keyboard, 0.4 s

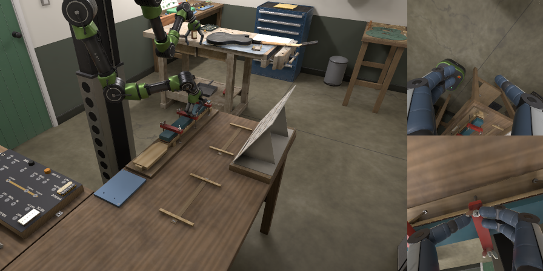R -32 824 1381, 0 100 -1, -64 -1 -77, 15, tips 0 -16 127, 12 14 129, -12 17 130. L -55 640 2073, 0 100 0, 100 0 2, 71, tips 0 45 145, 12 -43 146, -12 -44 146. Base. Camera 1787, 1 57 82, 100 -2 0

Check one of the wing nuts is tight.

R> a1 r13 q9 x1 thumb 0 -3 1 index 0 3 1
